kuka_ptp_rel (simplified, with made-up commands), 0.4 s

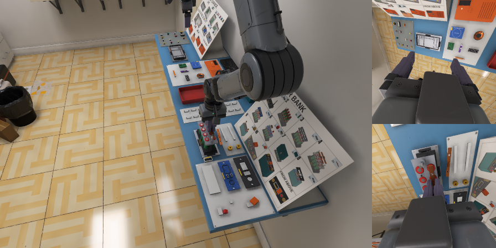R joints -19 49 -60 105 -7 -53 7, 71 -233 917, 0 0 -100, 94 -35 0, 7. L joints -24 29 -12 125 5 -90 -7, 325 329 1114, 20 30 -93, -41 -84 -35, 94. Torso joints 757. Base. Camera -364 -709 1622, 37 57 -73, 83 -55 0

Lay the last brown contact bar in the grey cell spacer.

R: PTP_REL {A1 -0.37, A2 3.26, A3 1.69, A4 6.13, A5 -4.09, A6 -2.92, A7 4.46}
R: GRIP(8.7)
